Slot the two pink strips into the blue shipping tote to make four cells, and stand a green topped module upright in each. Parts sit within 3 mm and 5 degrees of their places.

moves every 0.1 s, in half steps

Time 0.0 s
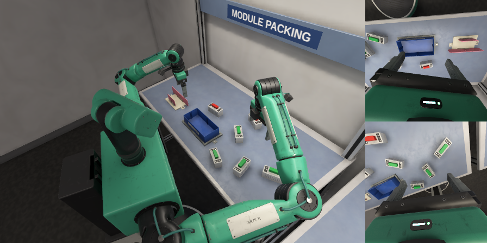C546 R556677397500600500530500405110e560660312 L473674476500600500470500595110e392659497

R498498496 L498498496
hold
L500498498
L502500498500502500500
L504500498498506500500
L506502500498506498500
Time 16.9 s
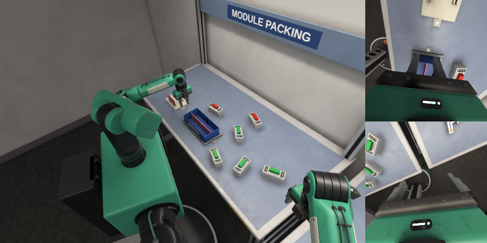C546 R565679305500600500530500405110e539648219 L468722502501600499585500552036e378687485

L432506587e473514477
L434506587e477512481
L435506585e483506487
L443504572e488500491
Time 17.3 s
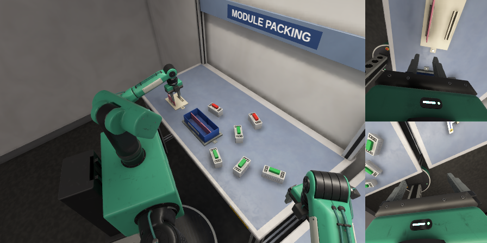C546 R565679305500600500531500405110e539648219 L454723521500600499585500553036e372691481

L452502558
L466502541
L479502527
L491500512
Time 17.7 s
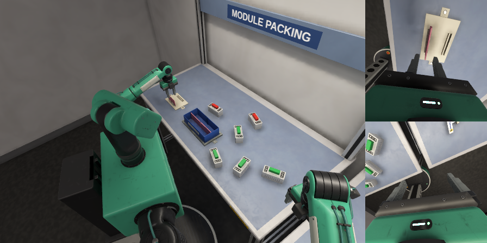C546 R564679305500600500531500405110e539648219 L446724530500600499585500553036e371691480

hold
hold
L498498498
hold
L498508498
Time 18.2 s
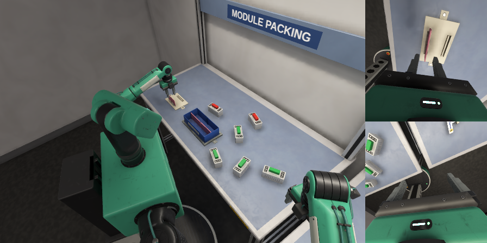C546 R565679305500600500530500405110e539648219 L446724531500600500585500553036e371691480

L500520496
L500530496
L500534496
L500536498
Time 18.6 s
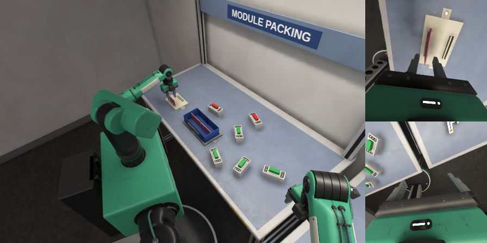C546 R565679305500600500531500405110e539647219 L446731531500600500585500553036e371692479

L500536498
L498530498
L498518498
L498508498
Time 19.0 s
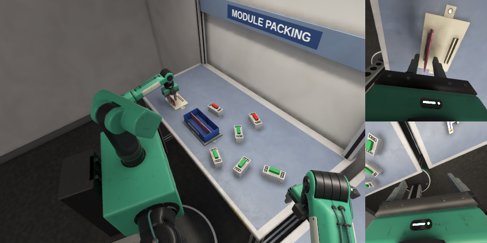C546 R565679305500600500531500405110e539647219 L446738531500600500585500553036e370693478

hold
hold
L500498498500500500464
hold
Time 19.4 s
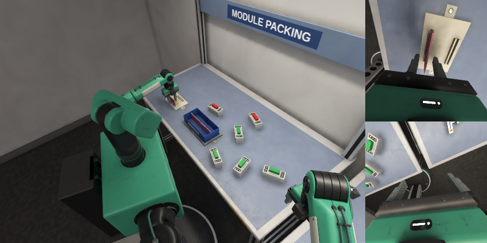C546 R565679305500600500530500405110e539648219 L446738531500600500585500553028e370693478

hold
hold
hold
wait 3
L500494498
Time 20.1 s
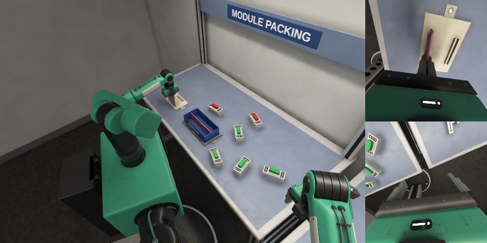C546 R565679305500600500531500405110e539648219 L446738531500600500585500553002e370693478

L498484498
L498470498
L498456498
L498442496
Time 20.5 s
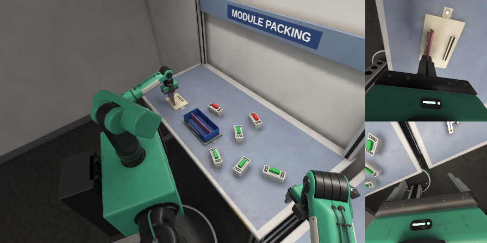C546 R565679305500600500530500405110e539648219 L446731531500600500585500553002e371693478

L500432496500508500500
L500426496500520500500
L505438486500528500500e505476514
L513454475500532500500
